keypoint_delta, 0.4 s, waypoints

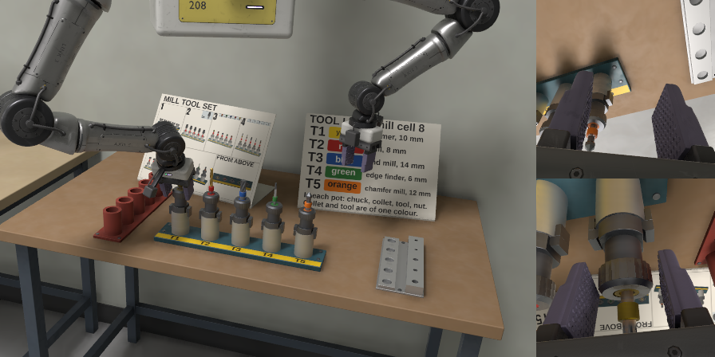R -199 597 1342, 10 92 39, -97 0 25, 50. L 262 497 1357, 0 100 0, 71 0 -70, 50. Base. Camera 736, 2 38 93, 100 -6 0

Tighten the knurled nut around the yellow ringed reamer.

R544500503410499536450499451 L501500500501499499501499499 B500500500
